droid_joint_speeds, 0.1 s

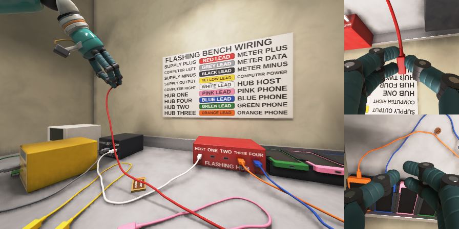R joints 97 121 -53 119 119 -99 -51, 339 -420 233, 0 0 -100, 18 98 0, 4, tips 0 -11 146, 12 10 147, -12 10 147. L joints 95 76 -33 104 -88 84 105, 573 196 294, 49 -38 -78, 61 79 0, 5, tips 0 11 146, 12 -11 147, -12 -10 147. Torso joints 405. Base. Head 0 0. Camera 189 0 186, 100 0 0, 0 -100 0

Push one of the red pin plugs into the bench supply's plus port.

[0.00, 0.00, 0.00, 0.00, 0.00, 0.00, 0.00, 0.97, 0.000, 0.000, 0.000, 0.000, 0.000, 0.000, 0.000, 0.000, 0.000, 0.05, -0.04, -0.01, -0.25, -0.04, 0.00, -0.13, 1.00, 0.000, 0.000, 0.000, 0.000, 0.000, 0.000, 0.000, 0.000, 0.000, 0.000, 0.000, 0.000, 0.00, 0.00, 0.00]
